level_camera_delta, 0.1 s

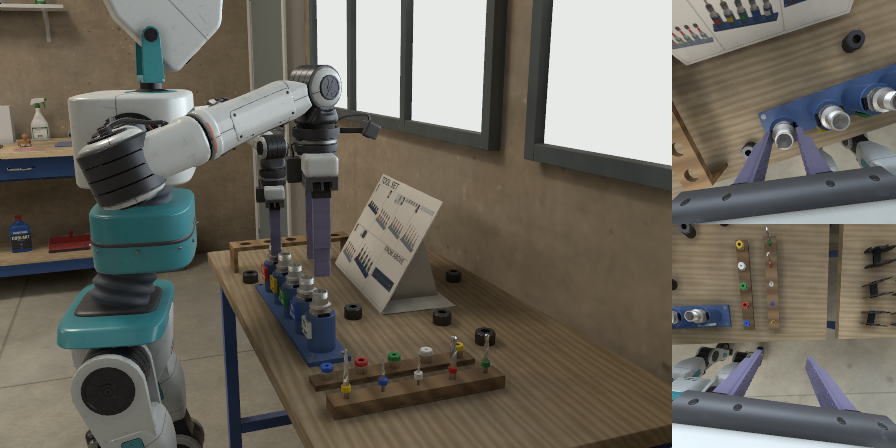R -30 290 955, 0 100 0, 15 0 -99, 80. L -159 455 1607, 0 100 0, 13 0 -99, 44. Base. Camera 580, 0 24 97, 100 1 0

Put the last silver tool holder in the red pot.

R500500500 L500501500500500500511 B500500500
